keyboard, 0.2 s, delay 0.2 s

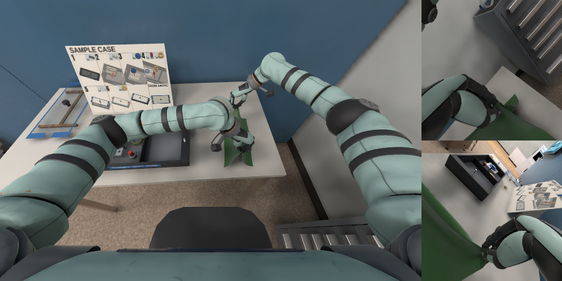R 116 448 477, 0 100 0, -100 0 3, 0, tips 13 36 103, 18 46 105, 3 44 104. L 110 448 253, 0 100 0, -100 0 0, 0, tips 13 -38 102, 17 -49 105, 3 -47 104. Base. Head 0 52. Camera 1396, 0 84 55, 100 0 0

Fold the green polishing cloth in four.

R> a1 r12 w1 L> r14 w1
